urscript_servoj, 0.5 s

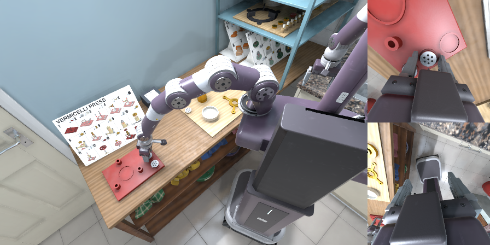R joints -24 21 21 112 0 26 24, 369 -49 244, 0 0 -100, 0 -100 0, 94. L joints 119 64 36 45 5 24 -16, -185 647 37, -6 18 -98, 95 30 0, 54. Torso joints 830. Base. Camera -508 167 948, 51 34 -79, 41 -90 -12
servoj([-0.4196, 0.3707, 0.3665, 1.9537, 0.0003, 0.4517, 0.4195]) # right
rq_move(0) # right
servoj([2.0787, 1.1241, 0.6260, 0.7837, 0.0940, 0.4206, -0.2857]) # left
rq_move(109) # left
set_torso([0.830])
set_base([0.000, 0.000, 0.0000])

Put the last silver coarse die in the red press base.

servoj([-0.4185, 0.3710, 0.3667, 1.9536, 0.0009, 0.4513, 0.4177]) # right
servoj([2.0698, 1.0405, 0.6566, 0.8417, 0.0928, 0.4144, -0.2758]) # left
rq_move(112) # left
set_base([0.000, 0.000, 0.0001])
